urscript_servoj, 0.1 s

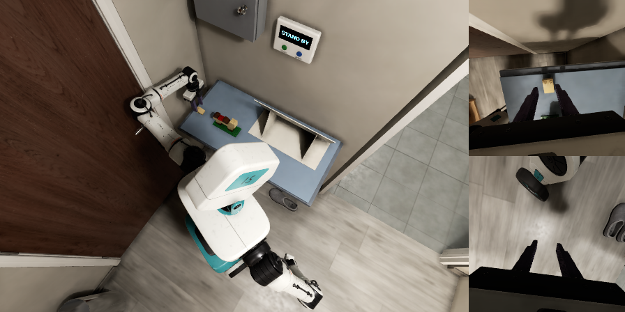R joints 25 42 -107 65 -145 23 -49, 190 -340 440, 0 0 -100, 87 50 0, 50. L joints 59 107 -72 92 99 -78 -78, 270 634 931, 0 -1 -100, 90 44 0, 45. Torso joints 382. Base. Camera -14 -182 2128, 21 34 -92, 82 -57 -2
servoj([0.4296, 0.7246, -1.8703, 1.1337, -2.5385, 0.4008, -0.8586]) # right
rq_move(155) # right
servoj([1.0343, 1.8698, -1.2606, 1.6092, 1.7237, -1.3638, -1.3683]) # left
rq_move(166) # left
set_torso([0.382])
set_base([0.000, 0.000, 0.0000])

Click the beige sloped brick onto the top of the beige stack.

servoj([1.0242, 1.8646, -1.2880, 1.5967, 1.7233, -1.3260, -1.3802]) # left
set_base([0.000, 0.000, 0.0002])
